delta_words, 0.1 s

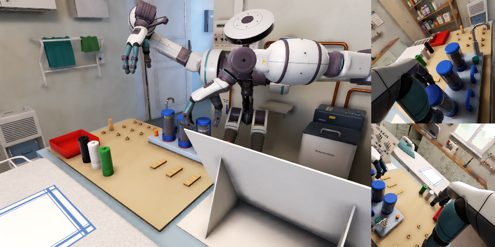R -202 151 1023, 0 100 0, -38 0 -92, 119, tips 21 -13 152, 30 130 154, 6 130 155. L 58 319 768, 0 100 -1, 100 1 9, 65, tips 21 -15 153, 30 -100 155, 6 -100 154. Base. Camera 479, -1 38 92, 100 2 0

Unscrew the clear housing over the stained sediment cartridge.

R right 0t500500500 L up 1 tipaway 0 close 3t500497500i500502500m500502500 B500500500
